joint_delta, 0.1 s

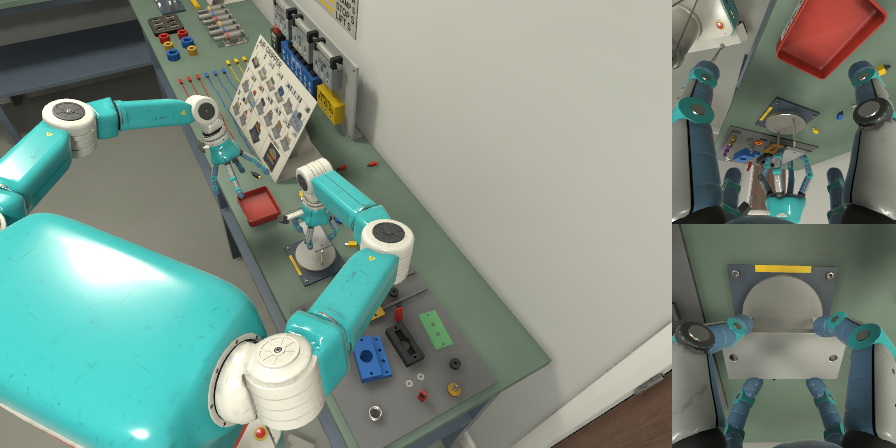R joints 74 27 -77 69 81 -77 51, 527 -100 112, 2 2 -100, 99 11 2, 69, tips 0 -43 123, 41 0 123, 0 39 123, -37 0 123. L joints 80 37 -87 58 -57 65 61, 567 137 167, -8 -44 -90, 81 49 -32, 126, tips 0 73 123, 73 0 123, 0 -73 123, -73 0 123. Torso joints 580. Base. Camera -145 -409 1057, 59 22 -77, 39 -92 3

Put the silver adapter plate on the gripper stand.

R489518489551459529540485t500508499i488502498m498489499r511502498 L500501500503500499501500 B500500500
